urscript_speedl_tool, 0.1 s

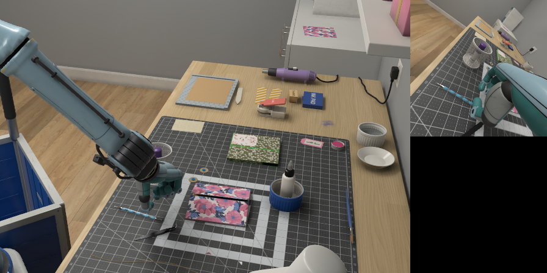R -106 773 962, 1 100 0, 38 0 93, 9, tips 21 37 128, 21 75 129, 8 52 89, -12 48 79, -26 46 71. Camera 814, 1 51 86, 100 -3 0

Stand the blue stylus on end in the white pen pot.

speedl(in_tool([0.000, 0.000, 0.000, 0.00, 0.00, 0.00]), a=5)
rq_move(235)
set_thumb([0.000, 0.000, 0.000])
set_index([0.000, 0.000, 0.000])
set_middle([0.000, 0.000, 0.000])
set_ring([0.000, 0.000, 0.000])
set_little([0.000, 0.000, 0.000])
